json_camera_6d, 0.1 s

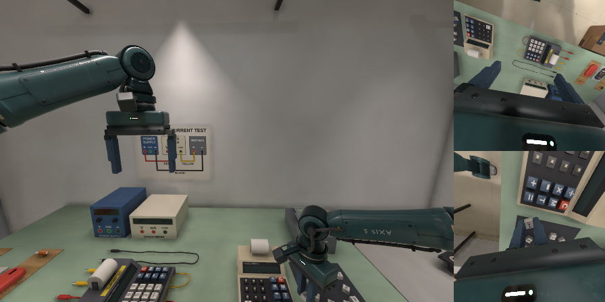R 205 371 428, 0 98 19, -42 -18 89, 17. L -183 36 368, 0 98 19, -100 1 -5, 110. Base. Camera 514, 0 -98 -20
{"right": {"position": [0.205, 0.371, 0.428], "rotation": [-0.909, 0.080, -0.410, -0.418, -0.177, 0.891], "gripper": 0.017}, "left": {"position": [-0.183, 0.036, 0.368], "rotation": [0.055, 0.194, -0.979, -0.999, 0.011, -0.053], "gripper": 0.110}, "base": [0.000, 0.000, 0.000]}

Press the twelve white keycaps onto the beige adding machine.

{"right": {"position": [0.157, 0.363, 0.432], "rotation": [-0.713, 0.137, -0.688, -0.702, -0.139, 0.699], "gripper": 0.009}, "left": {"position": [-0.183, 0.036, 0.367], "rotation": [0.054, 0.194, -0.979, -0.999, 0.012, -0.053], "gripper": 0.110}, "base": [0.000, 0.000, 0.000]}
